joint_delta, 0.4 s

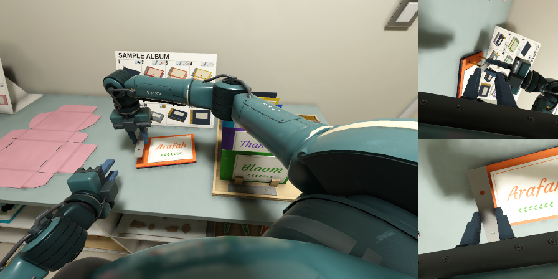R joints 79 16 -80 59 -102 90 -109, 584 -102 70, 0 2 -100, -48 -88 -2, 27. L joints 41 35 -71 125 -7 -58 -28, 474 7 110, 82 -45 -34, 30 -16 94, 26. Torso joints 354. Base. Head -36 44. Camera 96 -48 486, 58 -42 -69, -59 -81 0

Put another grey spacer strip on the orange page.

R498487497479498494489490 B500500500
